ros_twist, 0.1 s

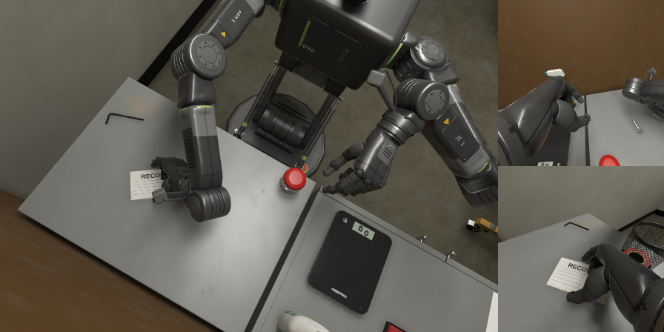R 601 -212 15, 34 -46 -82, -80 -60 0, 53, tips 15 1 125, 15 93 125, 6 43 74, -10 40 66, -21 39 60. L 469 137 256, 41 -38 -83, -91 -24 -34, 16, tips 15 -25 124, 15 -68 125, 6 -44 74, -10 -40 66, -22 -39 60. Camera 745 8 853, -34 -3 -94, -47 87 14

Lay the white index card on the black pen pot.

right_twist: {linear: {x: 0.000, y: 0.000, z: 0.000}, angular: {x: 0.00, y: 0.00, z: 0.00}}
right_gripper: {position: 0.051}
right_thumb: {thumb_x: -0.002, thumb_y: 0.025, thumb_z: 0.000}
right_index: {index_x: 0.001, index_y: -0.025, index_z: 0.000}
right_middle: {middle_x: 0.000, middle_y: 0.000, middle_z: 0.000}
right_ring: {ring_x: 0.000, ring_y: 0.000, ring_z: 0.000}
right_little: {little_x: 0.000, little_y: 0.000, little_z: 0.000}
left_twist: {linear: {x: 0.000, y: 0.000, z: 0.000}, angular: {x: 0.00, y: 0.00, z: 0.00}}
left_gripper: {position: 0.015}
left_thumb: {thumb_x: 0.000, thumb_y: 0.000, thumb_z: 0.000}
left_index: {index_x: 0.000, index_y: 0.000, index_z: 0.000}
left_middle: {middle_x: 0.000, middle_y: 0.000, middle_z: 0.000}
left_ring: {ring_x: 0.000, ring_y: 0.000, ring_z: 0.000}
left_little: {little_x: 0.000, little_y: 0.000, little_z: 0.000}
